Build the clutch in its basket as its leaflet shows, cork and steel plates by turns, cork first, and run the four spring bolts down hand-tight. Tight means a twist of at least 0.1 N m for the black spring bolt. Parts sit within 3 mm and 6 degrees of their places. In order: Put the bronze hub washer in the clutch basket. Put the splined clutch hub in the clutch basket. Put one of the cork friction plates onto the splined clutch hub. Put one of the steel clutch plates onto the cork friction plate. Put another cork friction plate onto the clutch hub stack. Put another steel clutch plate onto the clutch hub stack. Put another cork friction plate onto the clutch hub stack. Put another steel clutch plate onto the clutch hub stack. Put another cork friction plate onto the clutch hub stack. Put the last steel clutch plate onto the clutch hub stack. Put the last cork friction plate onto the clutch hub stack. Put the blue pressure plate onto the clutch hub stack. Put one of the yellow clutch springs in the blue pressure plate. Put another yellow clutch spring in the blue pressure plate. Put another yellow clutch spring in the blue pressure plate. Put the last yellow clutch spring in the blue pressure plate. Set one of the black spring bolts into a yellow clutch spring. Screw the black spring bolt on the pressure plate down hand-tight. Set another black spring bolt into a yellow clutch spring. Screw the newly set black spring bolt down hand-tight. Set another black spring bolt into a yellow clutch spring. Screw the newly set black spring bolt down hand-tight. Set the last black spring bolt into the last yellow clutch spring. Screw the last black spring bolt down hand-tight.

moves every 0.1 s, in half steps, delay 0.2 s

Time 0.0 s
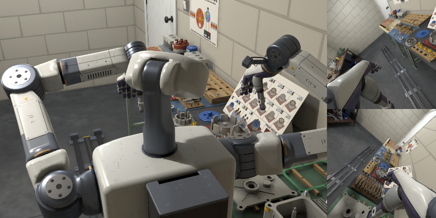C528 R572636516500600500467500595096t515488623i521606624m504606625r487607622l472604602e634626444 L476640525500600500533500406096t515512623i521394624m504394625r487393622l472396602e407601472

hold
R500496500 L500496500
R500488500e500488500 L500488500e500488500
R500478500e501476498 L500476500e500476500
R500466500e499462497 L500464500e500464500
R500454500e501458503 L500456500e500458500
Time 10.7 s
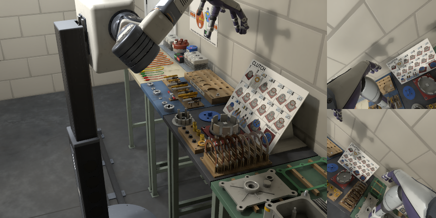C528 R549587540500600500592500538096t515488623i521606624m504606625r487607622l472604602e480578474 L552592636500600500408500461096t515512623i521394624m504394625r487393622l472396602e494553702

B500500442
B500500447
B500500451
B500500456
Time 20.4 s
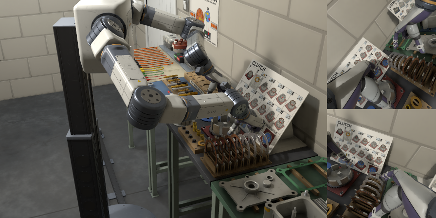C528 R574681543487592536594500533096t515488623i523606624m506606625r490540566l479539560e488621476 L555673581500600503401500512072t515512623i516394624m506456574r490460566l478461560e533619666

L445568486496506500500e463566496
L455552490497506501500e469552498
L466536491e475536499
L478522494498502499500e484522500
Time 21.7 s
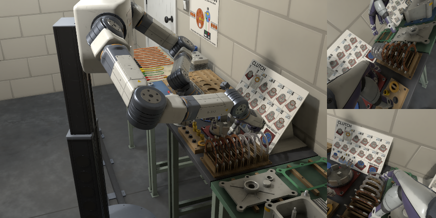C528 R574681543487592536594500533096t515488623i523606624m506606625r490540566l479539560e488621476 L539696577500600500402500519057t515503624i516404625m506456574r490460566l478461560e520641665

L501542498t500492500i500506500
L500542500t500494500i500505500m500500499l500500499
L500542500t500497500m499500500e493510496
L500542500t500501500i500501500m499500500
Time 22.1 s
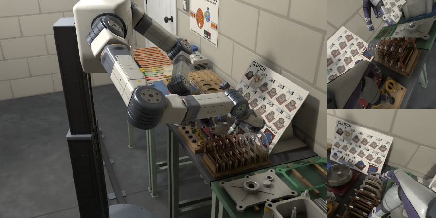C528 R574681543487592536594500533096t515488623i523606624m506606625r490540566l479539560e488621476 L539704576500600500402500519038t515490624i516417625m506456574r490460566l478461560e518644664

L500540500499500502500t500496500i500505500m500500499r500499499
L500538500m501500500r500499500
L500532500
L500520500t500496500i500504500m500500501r500500501
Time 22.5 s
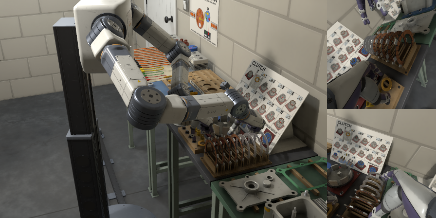C528 R574681543487592536594500533096t515488623i523606624m506606625r490540566l479539560e488621476 L539712576500600500402500519033t515487624i516421625m506456573r490460566l478461559e516647664

L500508500t500496500i500504500
Lt500496500i500504500
L500502500t500496500i500504500
Lt500496500i500504500
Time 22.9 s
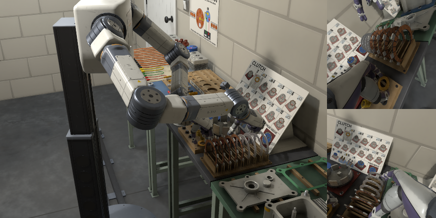C528 R574681543487592536594500533096t515488623i523606624m506606625r490540566l479539560e488621476 L539715576500600500402500519026t515482624i516426625m506456574r490460566l478461559e515648663

Lt500499500i500501500
Lt500494499i500506499m500500499r500500499
Rt500511501i500485501m500488500 L501490503t501488498i501511498m500500497r500500497l501500497
L502472504t501486497i501514497
Rt500513501i501487500m500488500 L513448513m500500497r500500497e519476516
Rt500512500i501489500m500488500 L526430527t501485497i502515496m500500497r500500497l501499497e527462532
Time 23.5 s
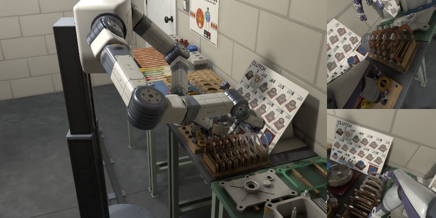C528 R574681543487592536594500533096t515490624i523602625m506604625r490540566l479539560e488621476 L539715576499600500402500519022t515480624i515428625m506456573r490460565l478461559e515648663

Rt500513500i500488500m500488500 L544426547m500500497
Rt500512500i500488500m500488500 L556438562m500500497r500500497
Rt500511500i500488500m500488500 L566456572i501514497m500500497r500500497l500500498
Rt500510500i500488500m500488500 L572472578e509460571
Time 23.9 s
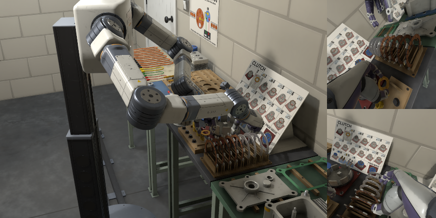C528 R574681543487592536594500533063t515507624i524583626m506586625r490540566l479539560e488621476 L544703581500600500402500519021t515479624i516429625m506456569r490460561l479460555e519642670

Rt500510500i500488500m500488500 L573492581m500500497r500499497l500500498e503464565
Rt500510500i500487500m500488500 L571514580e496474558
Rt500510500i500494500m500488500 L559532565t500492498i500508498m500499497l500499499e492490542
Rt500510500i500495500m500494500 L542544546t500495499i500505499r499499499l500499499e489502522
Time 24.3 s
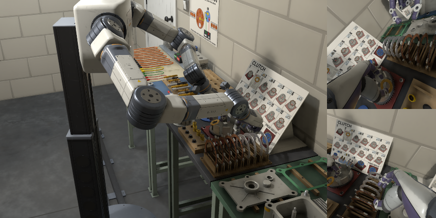C528 R574681543487592536594500533035t515520624i524568626m506572625r490540566l479539560e488621476 L558697596500600500402500519008t516470623i516439623m506456566r490460558l479460553e521635683

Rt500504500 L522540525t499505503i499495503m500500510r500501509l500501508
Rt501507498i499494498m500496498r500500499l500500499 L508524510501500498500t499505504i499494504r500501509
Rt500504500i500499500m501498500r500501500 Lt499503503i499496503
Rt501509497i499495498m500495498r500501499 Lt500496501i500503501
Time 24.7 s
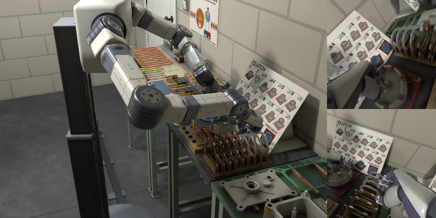C528 R574681543487592536594500533016t515531625i524560626m506562626r490540566l479539560e488621476 L567704606499600500402499519000t516463622i516444623m506456565r490459559l479460553e519634689

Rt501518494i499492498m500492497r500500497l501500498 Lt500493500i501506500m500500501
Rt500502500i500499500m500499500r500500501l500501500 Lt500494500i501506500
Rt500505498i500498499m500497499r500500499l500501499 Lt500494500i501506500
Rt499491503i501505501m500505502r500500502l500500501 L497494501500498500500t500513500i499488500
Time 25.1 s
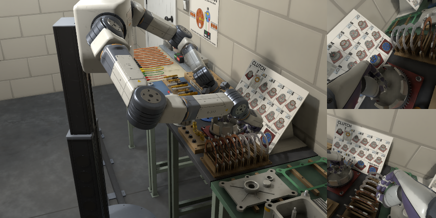C528 R574681543487592536594500533000t516540622i523554624m506556623r490540565l479539559e488621476 L567705606500600500402500519000t515464625i516442626m506456574r490460566l479461560e519634689

L496486500502494501500t500524500i499476500
Rm500504502 L491476499502482504500
Ri500502501 L488468497503462507500i499486499
L483464497505446508500
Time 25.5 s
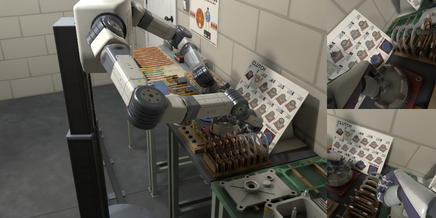C528 R574681543487592536594500533005t515538623i524557625m506558624r490540565l479539559e488621476 L566704607500600500401500517010t515471625i516435626m506456574r490460566l479461560e519634689

L480464495507438509500e513510447
L477466496508434510500e514510441
L474466496508432510500e510512436
L472470497510432511500e504518435
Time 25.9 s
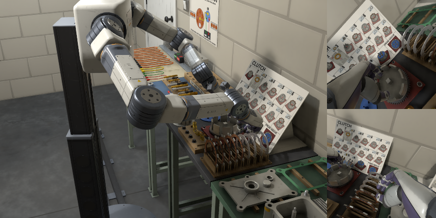C528 R574681543487592536594500533009t515535624i524559626m506559625r490540566l479539559e488621476 L563697606495600502401495486031t515485625i515422625m506456574r490460566l479461560e520636682

L469474498508432510500e503514437
L465484496508432510500e510500441
L462494494507432511500e528468449
L464504495509432512500e538448453
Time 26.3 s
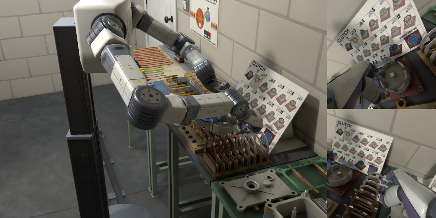C528 R574681543487592536594500533010t515535624i524559626m506559625r490540566l479539559e488621476 L557691606487599503418491443031t515485625i515421625m506456574r490460566l479461560e522639671

L469516498510432511500e531452456
L476528497508434510500e516474458
L479534497507434511500e504492463
L482538499507432511500e495506465
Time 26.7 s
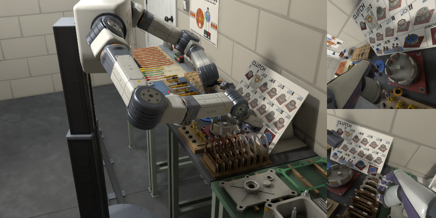C528 R574681543487592536594500533010t515535624i524559626m506559625r490540566l479539559e488621476 L550692605480598500453490412031t515485625i515421625m506456574r490460566l479461560e527632661

L485540498507432511500e493508468
L488542500507436509500e498502473
L491540499507442509500e500498477
L493542500506454506500e494506478
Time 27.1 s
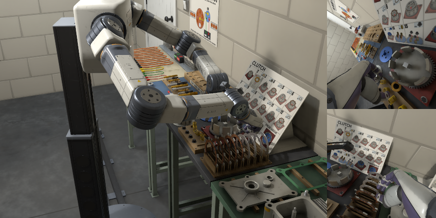C528 R574681543487592536594500533010t515535624i524559626m506559625r490540566l479539559e488621476 L546699604474596494498493400031t515485625i515421625m506456574r490460566l479461560e527632654

L494542499502472504500
L492538498
L494532499
L498522499500500500500
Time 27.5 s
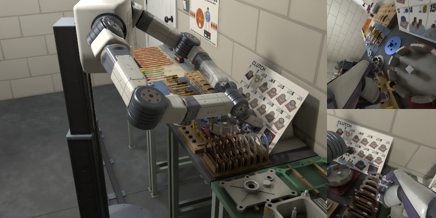C528 R574681543487592536594500533010t515535624i524559626m506559625r490540566l479539559e488621476 L544707604473596489530498405031t515485625i515421625m506456574r490460566l479461560e526633650

L500512500
hold
hold
hold
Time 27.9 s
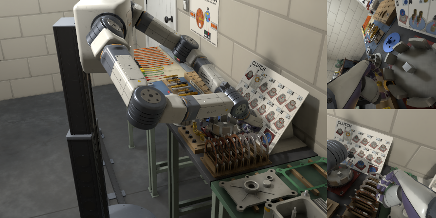C528 R574681543487592536594500533010t515535624i524559626m506559625r490540566l479539559e488621476 L544712603473596489531498405031t515485625i515421625m506456574r490460566l479461560e524635648

L497508501
L497518501
L497526498
L497528498
L497526498
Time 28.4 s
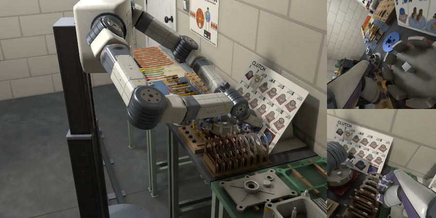C528 R574681543487592536594500533010t515535624i524559626m506559625r490540566l479539559e488621476 L543714604473596489531498405031t515485625i515421625m506456574r490460566l479461560e524636647

L497522498
L498516499
L500510500
hold
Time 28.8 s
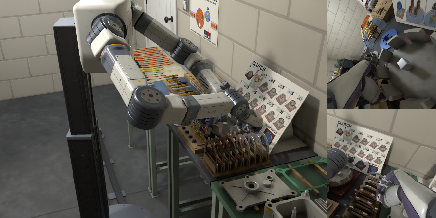C528 R574681543487592536594500533010t515535624i524559626m506559625r490540566l479539559e488621476 L543719603473596489531498405031t515485625i515421625m506456574r490460566l479461560e522638645

hold
Lt500493500i500505500
hold
Lt500493500i500505500
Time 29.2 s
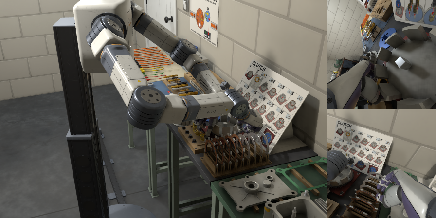C528 R574681543487592536594500533010t515535624i524559626m506559625r490540566l479539559e488621476 L543720603473596489531498405031t515485625i515421625m506456574r490460566l479461560e521638644

Lt500495500i500505500
Lt500498499i500502499
Lt500494499i501507499m500500499r500500499l500500499
Lt500492498i501508498m500500497r500500497l501500497
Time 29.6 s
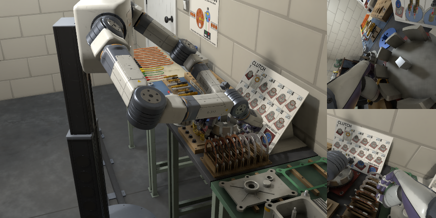C528 R574681543487592536594500533010t515535624i524559626m506559625r490540566l479539559e488621476 L543720603473596489531498405022t515479625i515426626m506456574r490460566l479461560e521638644

Lt501494499i501506499
Lt501494499i501505499m500500497r500500497
Lm500500497r500500497l500500498
Li500502500m500500497l500500498
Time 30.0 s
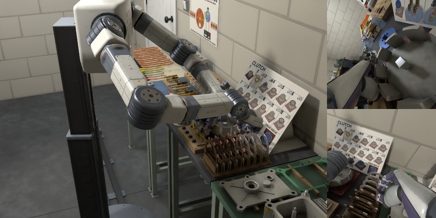C528 R574681543487592536594500533010t515535624i524559626m506559625r490540566l479539559e488621476 L543720603473596489531498405013t515473623i516432624m506456571r490460563l479461557e521638644

Lt500498500i499502500m500500497r500500497l500500498
Lt500497500i500503500m500500497l500499498
Lt500498500i500502500r500499498
hold
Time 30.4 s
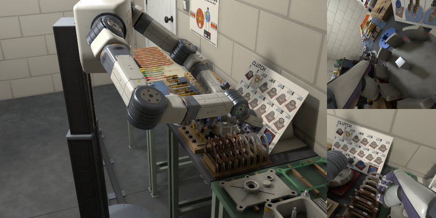C528 R574681543487592536594500533010t515535624i524559626m506559625r490540566l479539559e488621476 L543720603473596489531498405010t515470623i516435624m507456568r490460560l479461555e521638644

hold
Lt499506501i499497501m500500504r500501503l500501502
Lt499510501i499493501
Lt499511501i499494501
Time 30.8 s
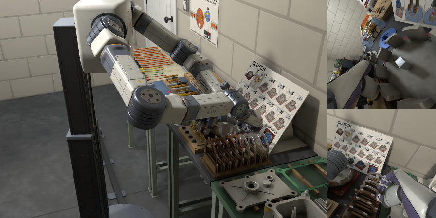C528 R574681543487592536594500533010t515535624i524559626m506559625r490540566l479539559e488621476 L543720603473596489531498405008t515469623i516436624m507456566r490459559l479460554e521638644

Lt500511501i500493501m500500502r500500502l500500502
Lt501509500i500495500m500500502r500500502
L499500502500498500500t501509500i500494500m500500502
Lt501511499i500493500m500500503r500500502l500500502
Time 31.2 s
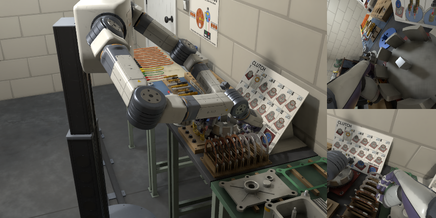C528 R574681543487592536594500533010t515535624i524559626m506559625r490540566l479539559e488621476 L543720603473596489531498405024t514482625i515428626m507456571r491460562l478461556e521638644

L497498505500500500500i500494500r500500502
L499496506t500505499
L499496506t500497500r500500502l501500501
L500498504t500494501
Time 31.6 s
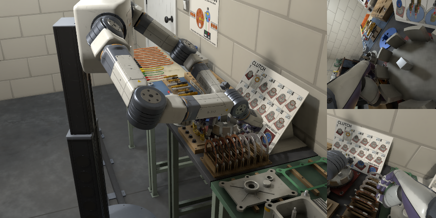C528 R574681543487592536594500533010t515535624i524559626m506559625r490540566l479539559e488621476 L542720604473596489531498405039t515493624i515421625m507457574r491460565l478461558e521639645

L498498503
hold
L499500502
hold
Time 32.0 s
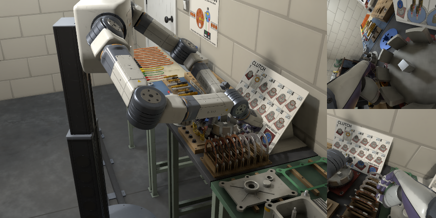C528 R574681543487592536594500533010t515535624i524559626m506559625r490540566l479539559e488621476 L542719605473596489531498405034t515488625i515420625m507457574r491460566l479461559e522638647

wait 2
L497490501501504494500
L495480501503510488500
L498472503506516482500
L502470504507518481500
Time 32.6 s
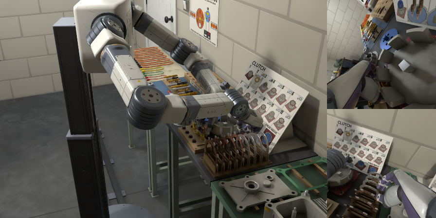C528 R574681543487592536594500533010t515535624i524559626m506559625r490540566l479539559e488621476 L542719605474596489530497405034t515487625i515420625m507457574r491460566l479461559e522638648

L512474503508518479500e515478509
L523478500507516481500
L527488490506514482500
L526498480504512486500e496500475
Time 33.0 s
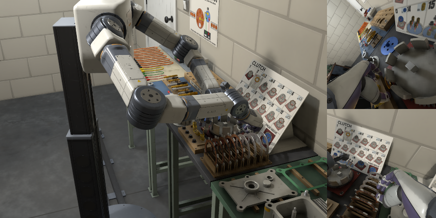C528 R574681543487592536594500533010t515535624i524559626m506559625r490540566l479539559e488621476 L543713606486599495519498402034t515487625i515420625m507457574r491460566l479461559e524636652

L517506471
L508510470
L499508474
L491506483
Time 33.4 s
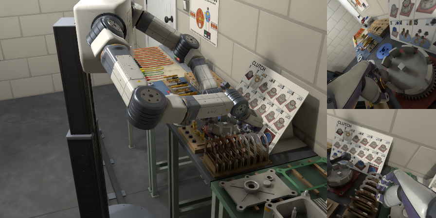C528 R574681543487592536594500533010t515535624i524559626m506559625r490540566l479539559e488621476 L548712603495600499511500401034t515487625i515420625m507456574r491460566l479461559e525634647

L486504492
L484502495
L485500498
L488500497
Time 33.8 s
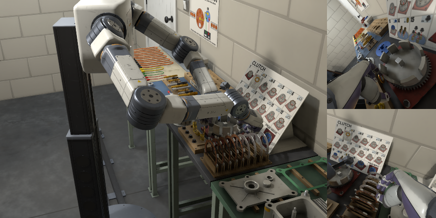C528 R574681543487592536594500533010t515535624i524559626m506559625r490540566l479539559e488621476 L547714599495600499511500401034t515487625i515420625m507457574r491460566l479461559e523635643

L490496497
L494492499
L498490508499496506500
L500492516498488515500
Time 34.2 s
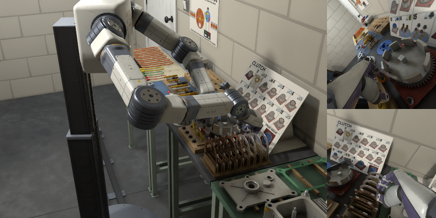C528 R574681543487592536594500533010t515535624i524559626m506559625r490540566l479539559e488621476 L544714598496600499511499401034t515487625i515420625m507457574r491460566l479461559e523636644

L501496526495482525500
L500500531494478529500
L500502531495480527500
L499502525496482523500
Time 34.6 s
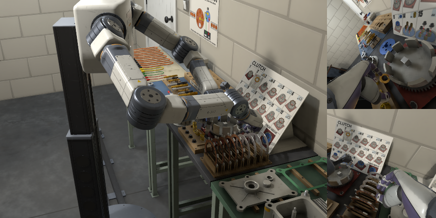C528 R574681543487592536594500533010t515535624i524559626m506559625r490540566l479539559e488621476 L544712601487599497518499402034t515487625i515420625m507457574r491460566l479461559e523636646

hold
L500500504499496506500
hold
L500500500500500500500
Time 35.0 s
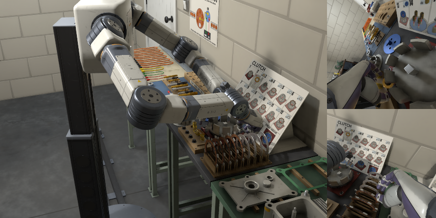C528 R574681543487592536594500533010t515535624i524559626m506559625r490540566l479539559e488621476 L543712605473596491529500404034t515487625i515420625m507457574r491460566l479461559e523637649

hold
hold
L497506505502498501500i500502500r500500499
L495512509501496503500t500496500i500506500m500500498r500499498l500500498
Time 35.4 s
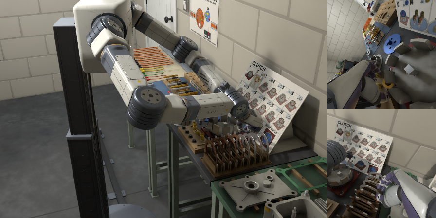C528 R574681543487592536594500533010t515535624i524559626m506559625r490540566l479539559e488621476 L543712605472596491529500404034t515487625i515420625m507457574r491460566l479461559e523637649

L493520508501496503500t500500499i500502500m500500501r499500500l500500501
L494522506501496503500t500494499i500506499m500500499r499499499l500500499
L493524503t499500500i500498500m500500501r500500501l500500501
L497522501
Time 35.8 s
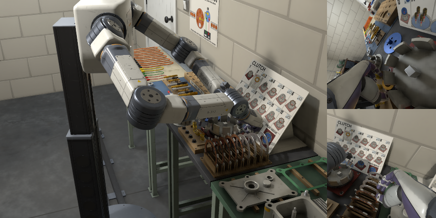C528 R574681543487592536594500533010t515535624i524559626m506559625r490540566l479539559e488621476 L542714607471595491531500405030t515485625i515424625m507456573r490460565l479461558e523638649

L498520499t500502500r500500501
L498516499
hold
hold
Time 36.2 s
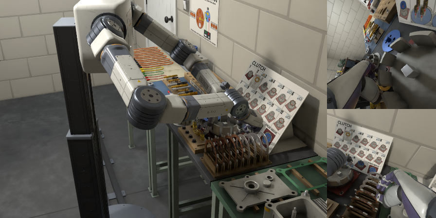C528 R574681543487592536594500533010t515535624i524559626m506559625r490540566l479539559e488621476 L541718607470595491532501405030t515485625i515423625m507457574r490460566l479461559e521640647

hold
Lt500494500i500505500
hold
Li500505500
Lt500496500i500505500
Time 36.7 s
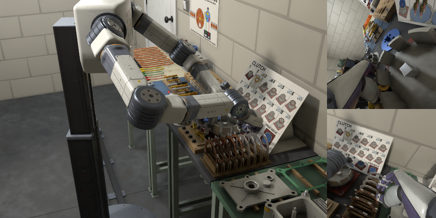C528 R574681543487592536594500533010t515535624i524559626m506559625r490540566l479539559e488621476 L541720607471595491532501405030t515484624i515423625m507457574r490460566l479461559e521640647

Lt500499500i500502500
Lt500495499i500505499m500500498r500500497l500500498
Lm500500497
L501500498t500493499i500506499m500500497r500500497l501500497
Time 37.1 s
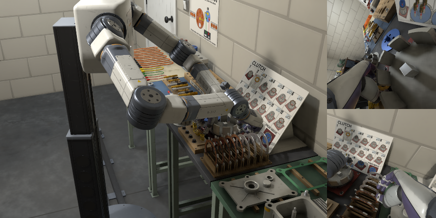C528 R574681543487592536594500533010t515535624i524559626m506559625r490540566l479539559e488621476 L541720607471595491532501405024t515481624i515427626m507457574r490460566l479461559e521640647

Li501506499m500500497r500500497
Lm500500497r500500497l501499498
Lt500495499m500500497l500500498
hold
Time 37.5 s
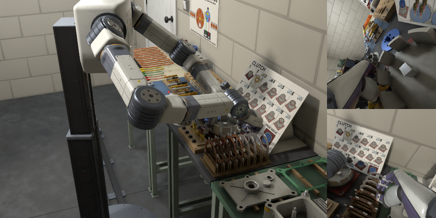C528 R574681543487592536594500533010t515535624i524559626m506559625r490540566l479539559e488621476 L541720607471595491532501405023t515480624i515427625m507456570r490460563l479461556e521640647

Lm500499498r500499498l500499498
hold
hold
hold
